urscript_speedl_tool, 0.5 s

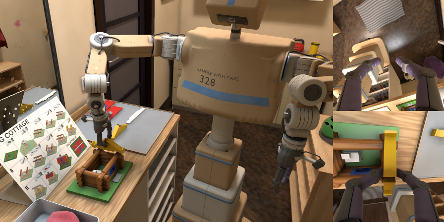R -240 694 980, 6 98 20, 28 -21 94, 15, tips 0 -14 145, 0 17 146. L 360 574 616, 0 100 0, -68 0 -73, 29, tips 0 23 146, 0 -22 147. Base. Camera 841, 1 48 88, 100 -3 0

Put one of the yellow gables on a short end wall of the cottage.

speedl(in_tool([0.001, -0.002, 0.011, 0.00, 0.00, 0.00]), a=5) # right
rq_move(255) # right
set_thumb([0.000, 0.000, 0.000]) # right
set_index([0.000, 0.000, 0.000]) # right
speedl(in_tool([0.000, 0.000, 0.000, 0.00, 0.00, 0.00]), a=5) # left
rq_move(197) # left
set_thumb([0.000, 0.000, 0.000]) # left
set_index([0.000, 0.000, 0.000]) # left
set_base([0.000, 0.000, 0.000])
